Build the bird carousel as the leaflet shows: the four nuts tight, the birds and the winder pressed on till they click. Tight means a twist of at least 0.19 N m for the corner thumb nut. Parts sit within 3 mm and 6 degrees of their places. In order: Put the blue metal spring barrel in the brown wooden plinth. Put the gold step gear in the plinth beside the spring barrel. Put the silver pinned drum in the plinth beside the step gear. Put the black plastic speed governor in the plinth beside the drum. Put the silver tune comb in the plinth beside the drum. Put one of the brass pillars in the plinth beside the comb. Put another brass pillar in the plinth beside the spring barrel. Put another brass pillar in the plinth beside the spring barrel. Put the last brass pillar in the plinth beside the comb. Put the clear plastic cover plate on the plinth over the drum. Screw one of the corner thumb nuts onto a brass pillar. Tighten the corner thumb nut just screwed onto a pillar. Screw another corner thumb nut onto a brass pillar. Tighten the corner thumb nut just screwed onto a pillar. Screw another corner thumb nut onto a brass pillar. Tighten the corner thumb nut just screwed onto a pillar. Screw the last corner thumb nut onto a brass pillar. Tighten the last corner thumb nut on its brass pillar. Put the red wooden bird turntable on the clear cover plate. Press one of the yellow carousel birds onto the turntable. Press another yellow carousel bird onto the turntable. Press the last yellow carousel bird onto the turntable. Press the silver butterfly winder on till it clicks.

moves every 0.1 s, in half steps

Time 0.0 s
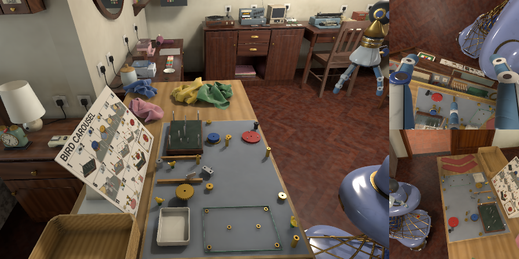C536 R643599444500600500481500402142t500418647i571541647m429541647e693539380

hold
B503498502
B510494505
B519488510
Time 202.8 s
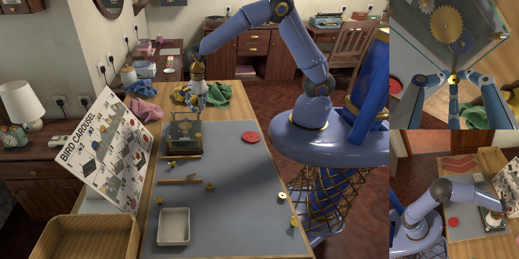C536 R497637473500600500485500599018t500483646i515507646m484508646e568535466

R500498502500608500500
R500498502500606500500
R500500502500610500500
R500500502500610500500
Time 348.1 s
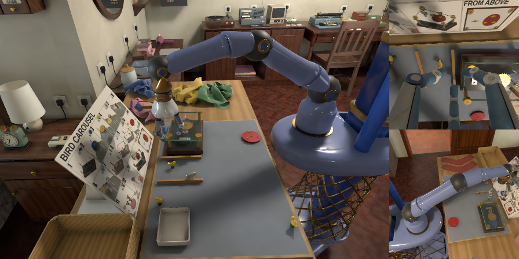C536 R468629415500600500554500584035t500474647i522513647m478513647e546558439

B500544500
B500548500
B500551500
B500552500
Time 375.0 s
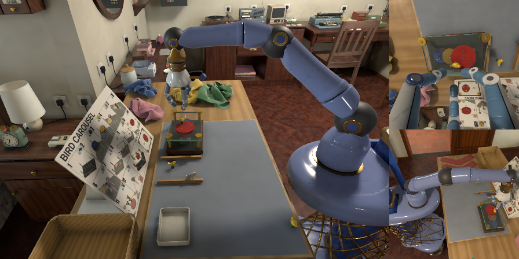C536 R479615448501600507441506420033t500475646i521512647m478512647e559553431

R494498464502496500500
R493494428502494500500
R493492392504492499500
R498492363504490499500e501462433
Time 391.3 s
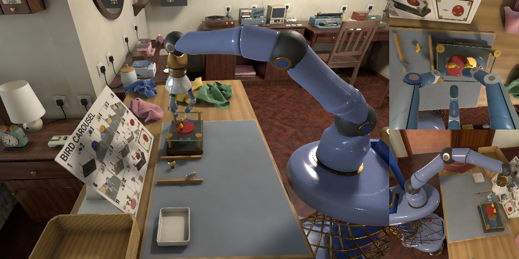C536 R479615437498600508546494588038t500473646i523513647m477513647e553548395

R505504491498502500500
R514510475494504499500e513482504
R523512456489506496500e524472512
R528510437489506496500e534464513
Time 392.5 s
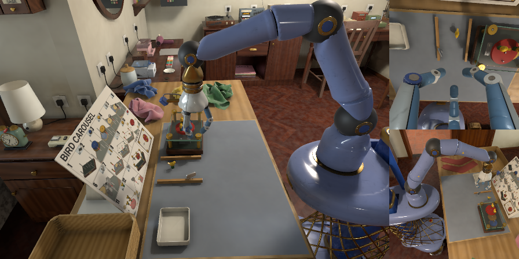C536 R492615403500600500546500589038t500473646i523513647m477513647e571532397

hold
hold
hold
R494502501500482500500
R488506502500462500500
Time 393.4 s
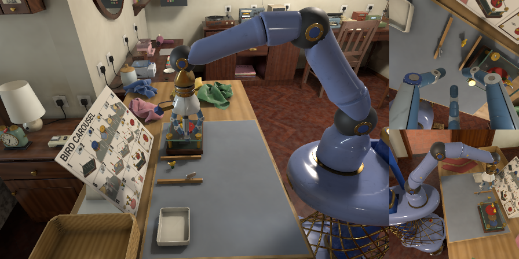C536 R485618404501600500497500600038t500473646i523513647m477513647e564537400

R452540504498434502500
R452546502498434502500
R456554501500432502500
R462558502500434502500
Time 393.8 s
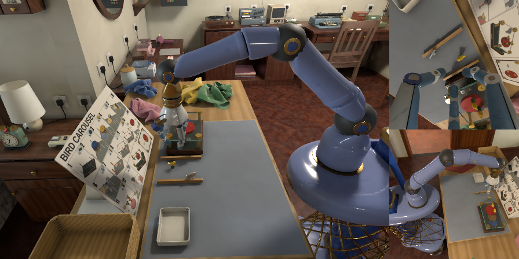C536 R475629404501600500449500586038t500473646i523513647m477513647e554547403

R468564503500438502500
R476566502500446500500
R486556500500466500500
R494538499
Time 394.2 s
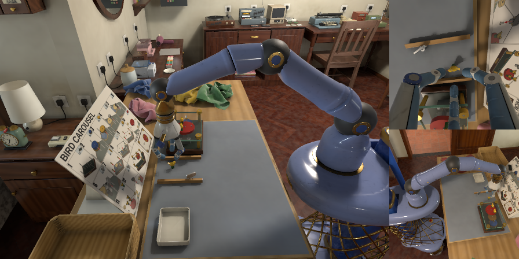C536 R469642404501600500420501560038t500473646i523513647m477513647e547556405

R498520500
hold
hold
hold
hold
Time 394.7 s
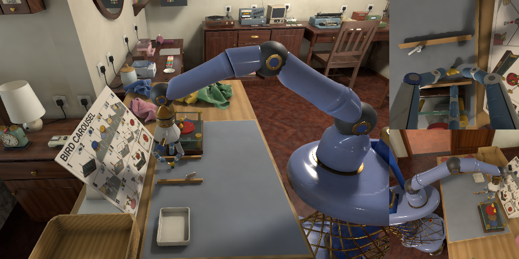C536 R469645405500600500420500560038t500473646i523513647m477513647e547557405

R504510501500498500500
R507520503
R505528503
R502530502500498500500
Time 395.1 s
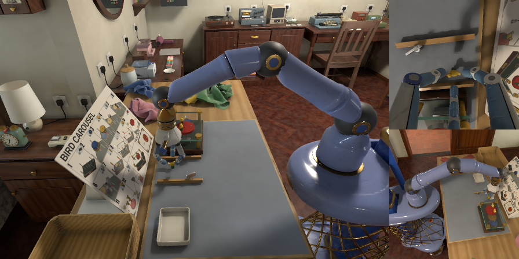C536 R470649405501600500420500559038t500473646i523513647m477513647e546558406

R502526500
R502518500
hold
R500502500
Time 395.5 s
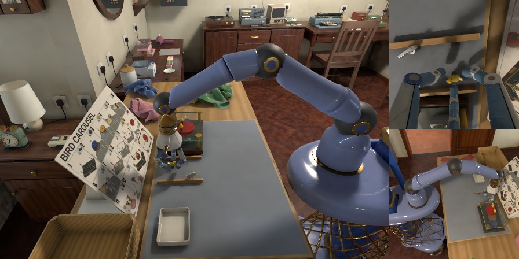C536 R470653405500600500419500559038t500473646i523513647m477513647e545559406

Rt500502501i497499500m503498500
Rt500504501i496498500m505497500
Rt500504500i496498500
Rt500506500i496497500m505497500
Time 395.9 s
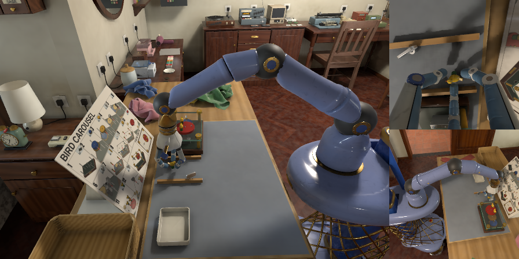C536 R470653405500600500419500559029t500476647i520512647m481511647e545559406

Rt500506500i496497500m505497500
Rt500505500i496497500m505497500
Rt500506500i495498500m505497500
Rt500506500i495498500m505497500
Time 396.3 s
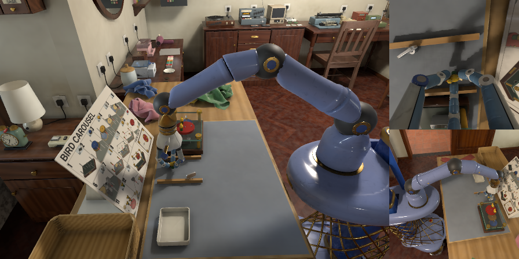C536 R470653405500600500419500559017t500484647i515509647m486508647e546559406

Rt500505500i495498500m505497500
Rt500502499i498498499m503498498
Rt500504497i494496496m507496495
Rt500508496i490494494m511494493
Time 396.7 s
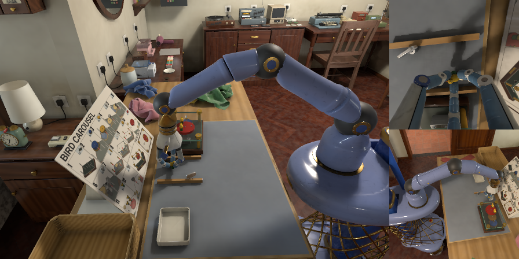C536 R470653405500600500419500559014t500485647i514508647m488507647e546559406

Rt500508496
hold
hold
R500486500
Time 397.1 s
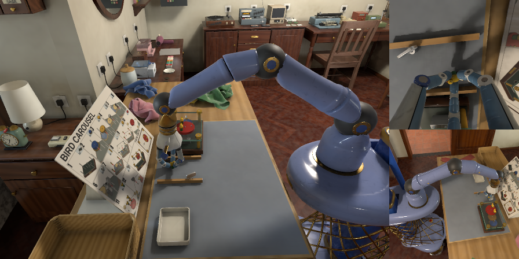C536 R470653405501600500419500559013t500486646i514507646m488507647e546559406

R500472500
R500464500
R500464502e509488507
R500478502
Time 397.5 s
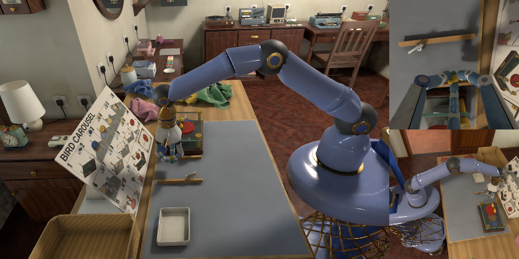C536 R470645405500600500419500559013t500486646i514507646m488507647e547556406

hold
R500498500
Ri490496495m510494495
hold
hold
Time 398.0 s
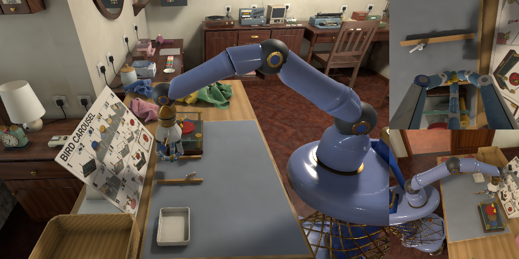C536 R470645405500600500419500559013t500486646i513508646m488507647e547556407

R500484500500504500500
R503464504500512500500
R510448515502532502500
R517438528502554502500
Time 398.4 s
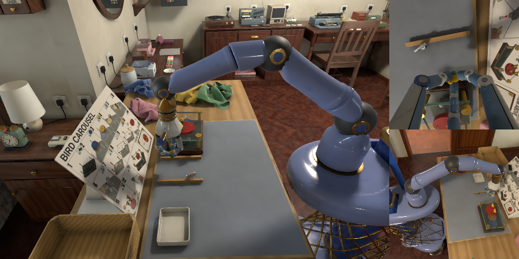C536 R471638407500600501427499568013t500486646i513508646m488507647e550553406

R521438541502564500500
R527448552502566500500
R532458562504566501500
R537468567504566501500
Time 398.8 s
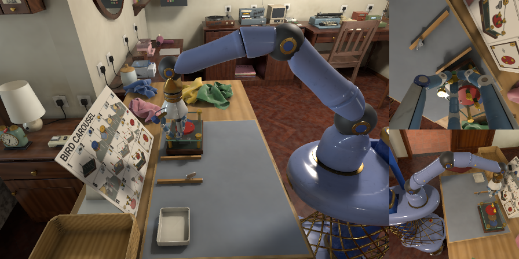C536 R477627418500600503468497595013t500486646i513508646m488507647e556545407

R538478571504566501500
R536488571502566502500
R535496565502566502500
R532502562505566503500
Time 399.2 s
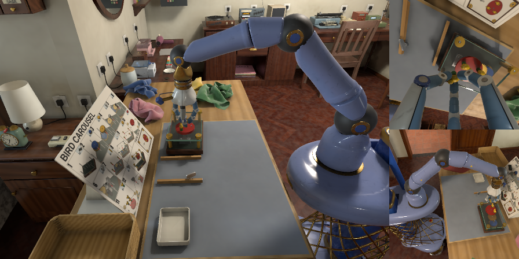C536 R485624433500600505518495598013t500486646i513508646m488507647e561541409

R527510552505566503500
R521518541505562503500
R512526526502540502500
R504526512
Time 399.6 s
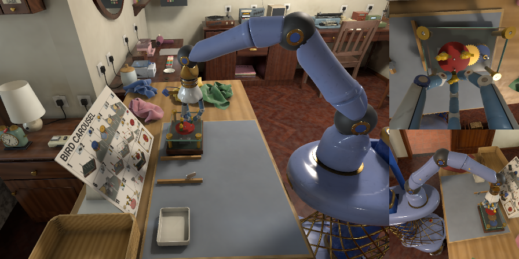C536 R490628442500600507556494582013t500486646i513508646m488507647e562540409

R503518504502502500500
hold
hold
hold
hold
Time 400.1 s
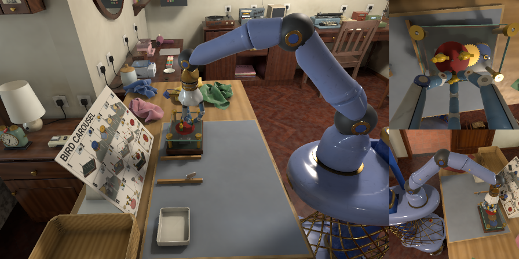C536 R490630442500600508557493582013t500486646i513508646m488507647e561541409

R498500498500494498500
R498502498500490498500t500506497i489496495m511494494
R498510498500492498500
R500514498
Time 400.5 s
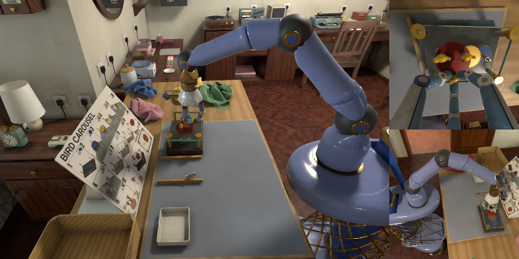C536 R490631442501600508553493585013t500486646i513508646m488507647e560542409

hold
hold
R502500500
hold
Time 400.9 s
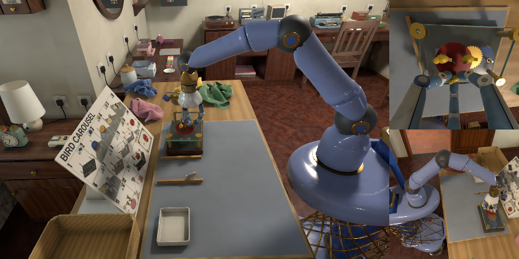C536 R490632442501600508553493585013t500486646i513508646m488507647e560542409

hold
R500504500
R500508500
R500510500
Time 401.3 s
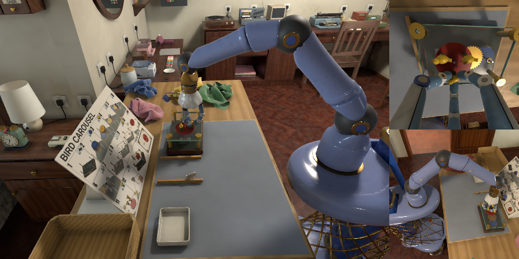C536 R489632442501600508553493585013t500486646i513508646m488507647e560542409

R500512500e499504508
hold
hold
R502512500
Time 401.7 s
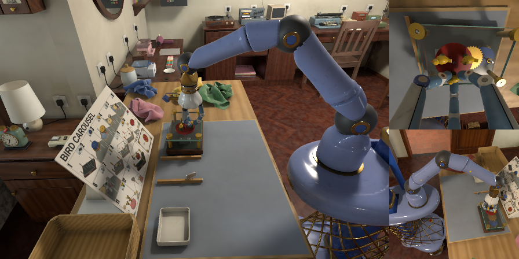C536 R489633442501600508553493585013t500486646i513508646m488507646e560542410

hold
hold
R500506500
R500502500
R500498500
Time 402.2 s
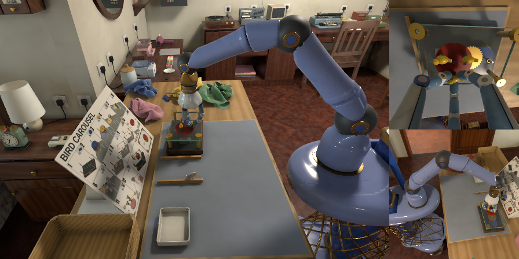C536 R489632442501600508553493585013t500486646i513508646m488507646e560542410

R502494500
hold
hold
hold
R500498500
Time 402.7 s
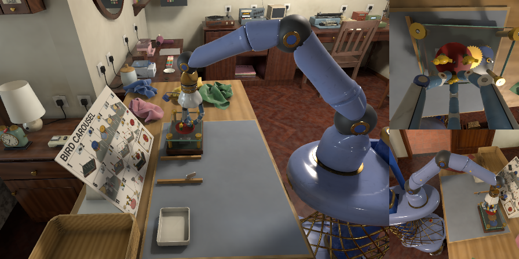C536 R490632442501600508553493585013t500486646i513508646m488507646e560542410

hold
Rt500506498m511496495
hold
hold
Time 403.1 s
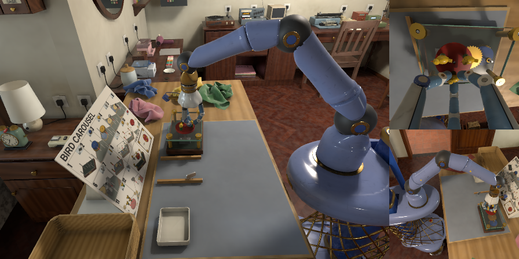C536 R489632442501600508553493585013t500486646i513508646m488507647e560542410

hold
R500504500
R502508502
hold
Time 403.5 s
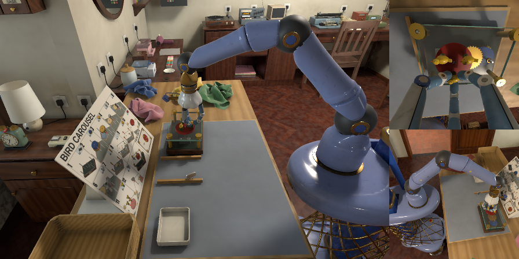C536 R489632442501600508553493585013t500486646i513508646m488507646e560542410

hold
Rt500504498i492497496m508496496
Rt500501499i497499499m503499499
Rt500499500i501500500m499500500
Rt500499500i501501500m499501500
Rt500499500i501502500m498501500
Rt500498500i502502500m498502500
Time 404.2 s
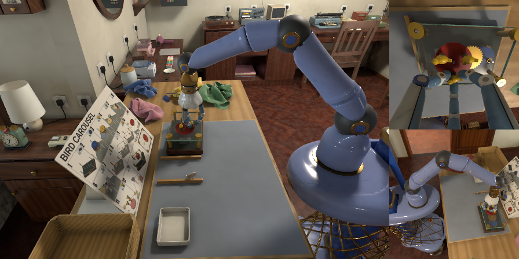C536 R490633442501600508553493585017t500484647i515509647m486508647e560542410

Rt500494500i505503500m495503500
R500500500t500489500i510506500m491505500
Rt500491500i507504500
hold
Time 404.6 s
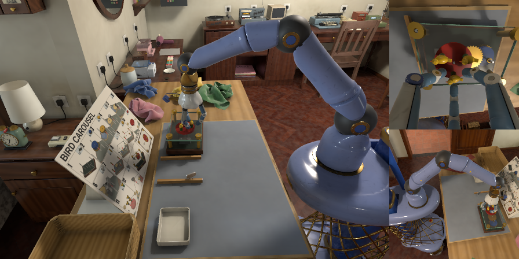C536 R490633442501600508553493585036t500474647i523513647m478512647e560542410

hold
hold
R500498500
R500484500
R499468496500498500500t500501500i499500500
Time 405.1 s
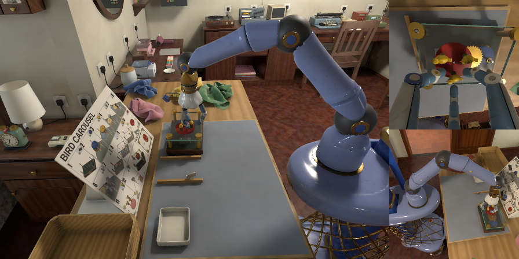C536 R490632442501600508553493585038t500473647i524514647m477513647e561542410

R500460488500486500500
R500462474498474498500m501500500
R499474445495462497500t500501500i499499500
R499488419495452497500t500501500i499499500m501499500
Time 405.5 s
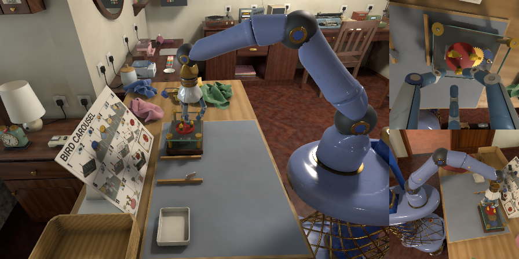C536 R489624436501600506536494593036t500474647i523514646m477513647e563539408

R498500399496450499500t500504499i496497499m504497499
R497508391496454499500t500501500i499499500m501499500
R495514391495456497500t500503499i497498499m504498499
R495522395496456499500t500499500i501500500m500501500
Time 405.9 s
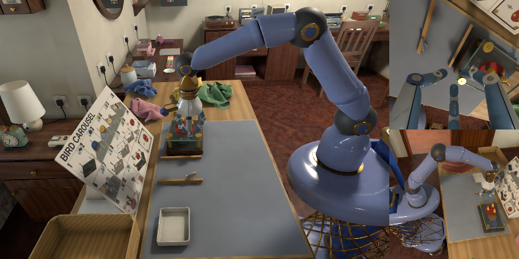C536 R489626413500600504501496600031t500476646i521512646m480512646e565537402

R498534399494454499500t500500501i500500501m500500501
R497544407494454499500t500499501i501501501m499500501
R497556428496460501500t500503499i496498499m504497499
R496562450496466501500t500501500i499500500m501500500
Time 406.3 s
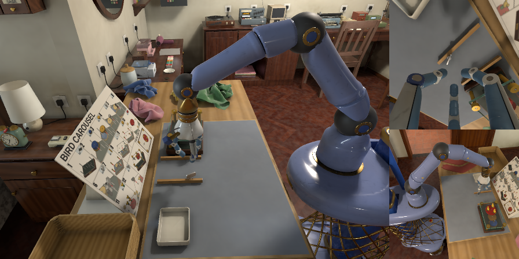C536 R488635393500600501468499595031t500476647i520512647m480511647e562539397

R498552474496480501500
R499538492m498501500
R500518498
R502506500
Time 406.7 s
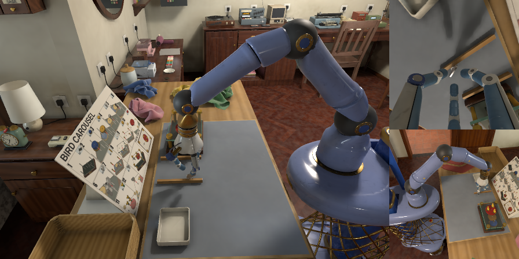C536 R487644389500600500459500591030t500477647i520512647m480511646e558542397

hold
hold
hold
R503510504e497504509
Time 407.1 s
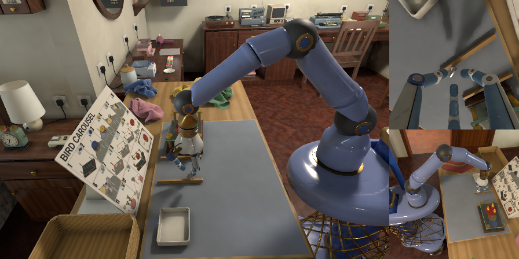C536 R488644389500600500460500591030t500477647i520512647m480511646e559542397

R505522505
R503530506
R500530502
R500526502
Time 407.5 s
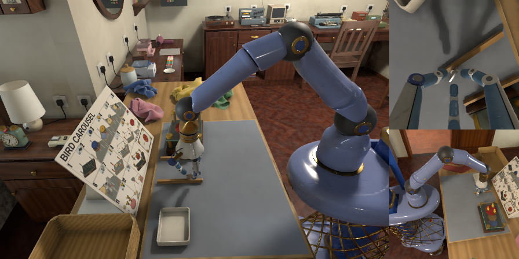C536 R488651390500600500460500592030t500477647i520512647m480511646e557544398

R500518502
R500508500
hold
hold
Rt500503500i498498500m502499500
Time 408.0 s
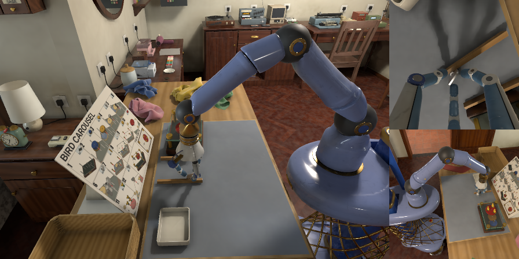C536 R488652390500600500460500592030t500477647i520512647m480511646e556545398

Rt500506500i496497500m504498500
Ri496497500
Rt500506500i495498500m504498500
Rt500506500i495498500m504498500
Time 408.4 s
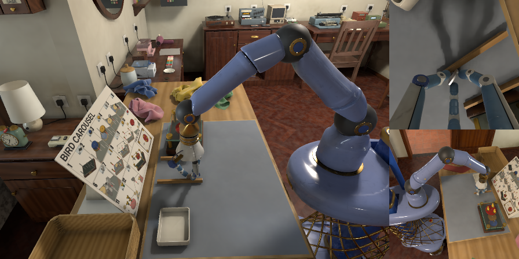C536 R488652390500600500460500592018t500484647i515509647m484509646e556545398

Rt500506500i495497500m504498500
Rt500506500i495497500m504498500
Rt500506500i495497500m504498500
Rt500501499i495497499m504497500
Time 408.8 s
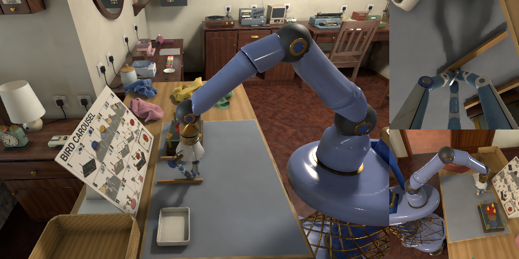C536 R488652390500600500460500592009t500490648i510507648m488508647e556545398

Rt500500499i500499499m504497500
Rm505496500
Rm505497499
Rm506496499
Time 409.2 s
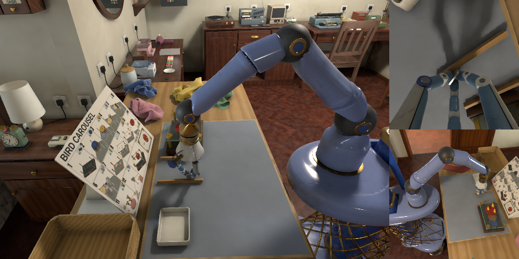C536 R488652390500600500460500592007t500488647i510506646m492505647e556545398

Rt500504498i496497498m504497497
Rt500507497i492495496m506495496
R500498500t500510495i490494494m508494494
R500486500i492495496m507494495
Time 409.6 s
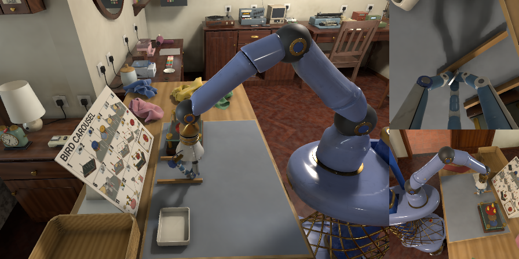C536 R488652390500600500460500592002t500489647i507505645m494505646e556545398

R498474500i494495497
R498466500t500508496i495494497
R500464502
R500476502
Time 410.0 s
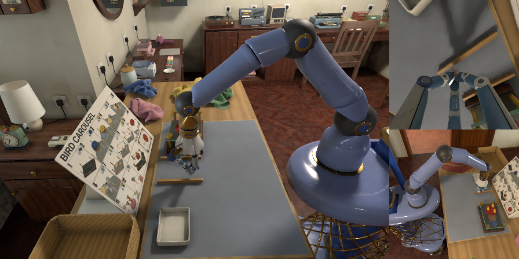C536 R488645391500600500460500592002t500489647i507505645m494505646e558542398

hold
hold
hold
R500484502500498500500i495494496m506493495
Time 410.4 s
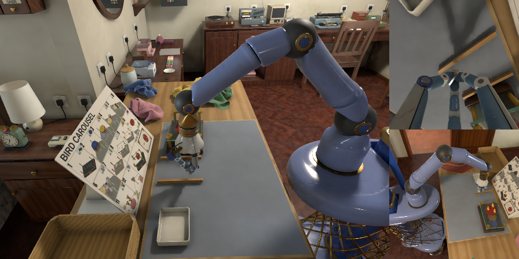C536 R488644391500600500460500591002t500489647i507505645m494505646e559542398

R501464508500494500500
R502440522502482500500
R501424542502468498500
R496424563500460498500
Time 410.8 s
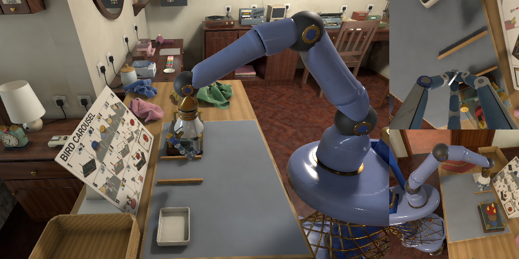C536 R488630397500600500444500583002t500489647i507505645m494504646e563538400

R491434584500458498500
R491448599500460498500t500509496i496494497m505493496
R491458609500460498500
R491472611502462498500
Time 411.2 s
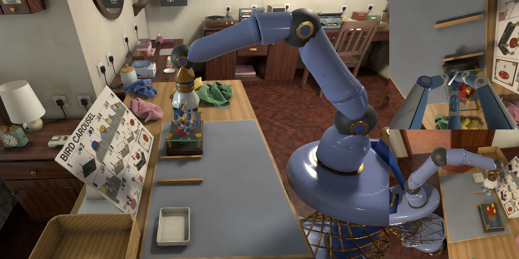C536 R486620419501600500422501562002t500489647i507505645m494504646e565538409

R492482613502462498500
R494492612500462498500
R494500612500460500500e487534559
R492510613502458500500e483542561
